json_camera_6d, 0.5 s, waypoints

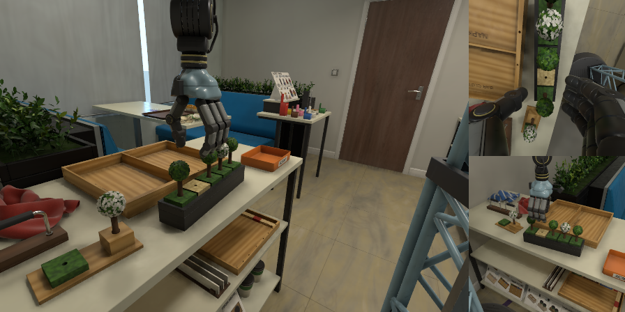R -97 -34 603, -3 94 33, 89 17 -42, 68, tips 0 -49 176, 30 42 178, 0 42 178, -30 42 178. Camera 364, 4 -94 -34
{"arm": {"position": [-0.097, -0.034, 0.603], "rotation": [0.457, -0.281, 0.844, 0.889, 0.175, -0.423], "gripper": 0.068, "thumb": [0.000, -0.049, 0.176], "index": [0.030, 0.042, 0.178], "middle": [0.000, 0.042, 0.178], "ring": [-0.030, 0.042, 0.178]}}

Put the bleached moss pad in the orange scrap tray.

{"arm": {"position": [-0.099, -0.005, 0.612], "rotation": [0.457, -0.282, 0.844, 0.889, 0.175, -0.423], "gripper": 0.064, "thumb": [0.000, -0.045, 0.176], "index": [0.030, 0.042, 0.178], "middle": [0.000, 0.042, 0.179], "ring": [-0.030, 0.042, 0.178]}}
